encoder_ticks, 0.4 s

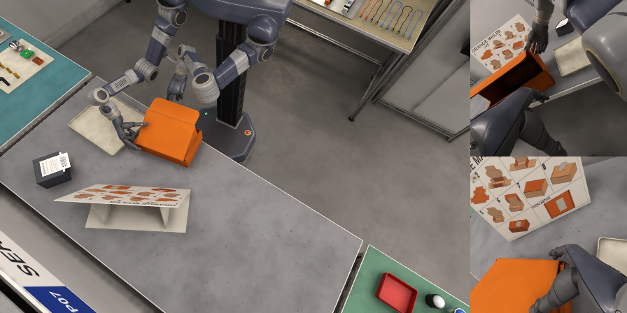R joints 18 47 -16 61 55 -94 33, 578 -112 105, -40 78 -48, 83 8 -56, 96, tips 17 -12 123, 24 106 124, 6 106 126, -10 40 66, -21 39 60. L joints -23 84 -109 103 49 -98 139, 295 -127 60, 4 -10 -99, -99 -11 -3, 96, tips 15 12 123, 23 -105 125, 7 -106 125, -10 -40 67, -21 -39 59. Torso joints 601. Base. Camera 955 482 1183, -41 -15 -90, -45 89 5
2252,2587,1862,2740,2679,979,2422,96,17,-12,123,24,106,124,6,106,126,-10,40,66,-21,39,60,1789,3004,807,3217,2604,937,3629,96,15,12,123,23,-105,125,7,-106,125,-10,-40,67,-21,-39,59,601,0,0,2048

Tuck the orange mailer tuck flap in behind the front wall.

2283,2464,1878,2875,2684,1075,2302,96,15,-12,123,24,105,124,6,106,126,-10,40,66,-21,39,60,1795,3003,814,3218,2613,945,3620,96,15,11,123,23,-106,125,7,-106,125,-10,-40,66,-21,-39,59,600,0,0,2048
